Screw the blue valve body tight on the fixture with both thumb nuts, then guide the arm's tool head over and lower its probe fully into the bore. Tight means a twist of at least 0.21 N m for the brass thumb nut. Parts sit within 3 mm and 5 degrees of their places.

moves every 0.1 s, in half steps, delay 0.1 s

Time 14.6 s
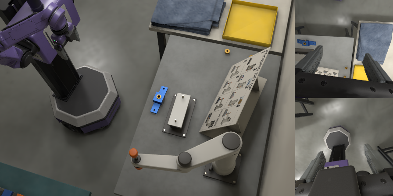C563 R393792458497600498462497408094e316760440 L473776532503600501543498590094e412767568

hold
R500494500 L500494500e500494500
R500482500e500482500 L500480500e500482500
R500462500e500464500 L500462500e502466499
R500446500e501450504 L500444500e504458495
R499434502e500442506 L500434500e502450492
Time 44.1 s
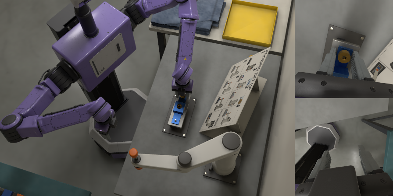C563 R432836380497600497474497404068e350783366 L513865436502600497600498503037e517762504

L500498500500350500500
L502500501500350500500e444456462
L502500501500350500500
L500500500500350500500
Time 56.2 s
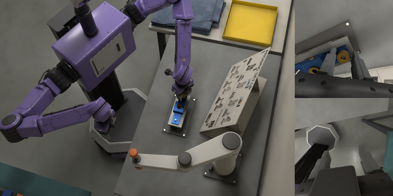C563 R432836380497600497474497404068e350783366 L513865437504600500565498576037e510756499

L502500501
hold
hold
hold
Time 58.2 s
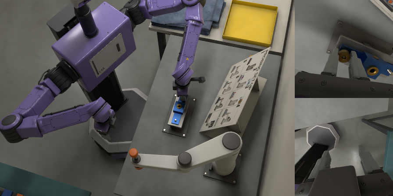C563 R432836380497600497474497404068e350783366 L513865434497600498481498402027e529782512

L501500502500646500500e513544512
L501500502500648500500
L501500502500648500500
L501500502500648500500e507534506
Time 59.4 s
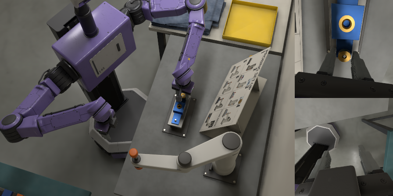C563 R432836380497600497474497404068e350783366 L512865436499600503406498534037e532794515

L498498499500358500500
L500498500500356500500
L502500501500356500500e491466489
L500500500500356500500
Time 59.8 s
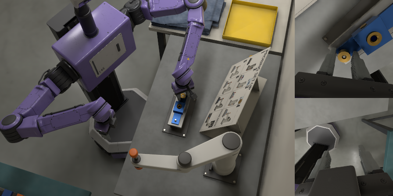C563 R432836380497600497474497404068e350783366 L512865435497600501411498455037e531789514

L500500500500356500500e489466489
L498500501500356500500
L499500502500356500500e485462488
L499500502500356500500
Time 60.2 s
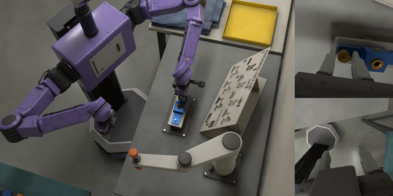C563 R432836380497600497474497404068e350783366 L513865434497600498474498404037e529782513

L500498500500356500500e481460485
L500498500500356500500
L500498500500356500500
L500498500500356500500e472454480
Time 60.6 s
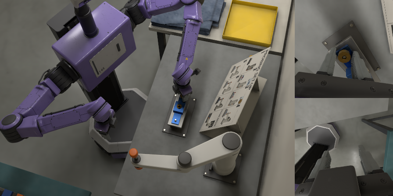C563 R432836380497600497474497404068e350783366 L513865435499600497554497416037e526775510

L500500500500356500500
L500500500499356502500
L502500501500356500500e464454473
L502500501500364500500
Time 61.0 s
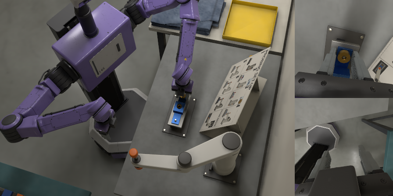C563 R432836380497600497474497404068e350783366 L513865436502600497600498495037e519765505

L500500500500404500500
L501498498500448500500
hold
hold
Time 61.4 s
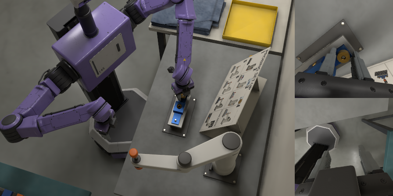C563 R432836380497600497474497404068e350783366 L513865436503600499589498545037e515761503

hold
hold
L499500502500550500475
L499500502500598500500e535536524
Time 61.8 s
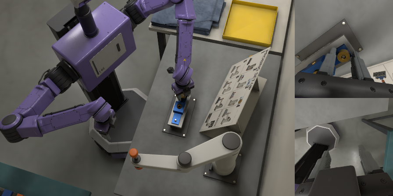C563 R432836380497600497474497404068e350783366 L513865436503600499589498546037e515761502

L499502502500636500500
L501500502500648500500
L501500502500652500500e538556527
L499500502500652500500
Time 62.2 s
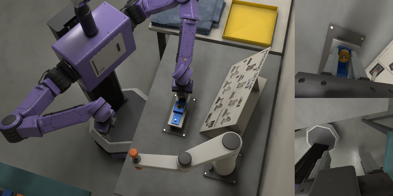C563 R432836380497600497474497404068e350783366 L513865435502600497596498473027e521767506

L499500502500652500500
L501500502500652500500e528552520
L501500502500652500500
L499500502500652500500e522552517
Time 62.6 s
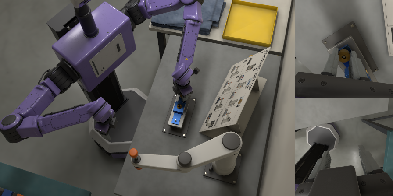C563 R432836380497600497474497404068e350783366 L513865435499600497540498408027e526776510

L501500502500652500500
L501500502500644500500
L501500502500602500500
L501500502500552500514
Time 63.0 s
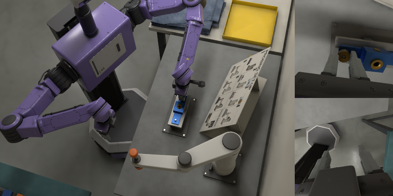C563 R432836380497600497474497404068e350783366 L512865434497600499451498413027e530784513

L501500502500490500510e501504502
L501500502500448500500
L500502500500420500500
L499502498500416500500
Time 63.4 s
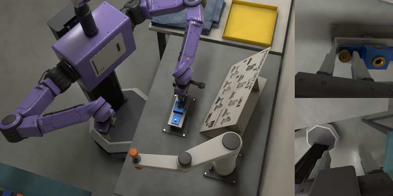C563 R432836380497600497474497404068e350783366 L513865435497600499461498408037e530785513

L499500498500438500500
hold
hold
hold
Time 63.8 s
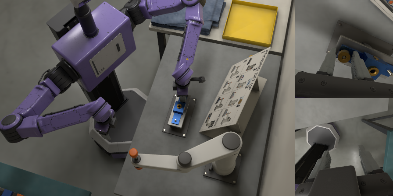C563 R432836380497600497474497404068e350783366 L513866434498600498493498400037e528781512

hold
hold
L500500500500532500463e505514504
L499500502500566500500
L499500502500592500500
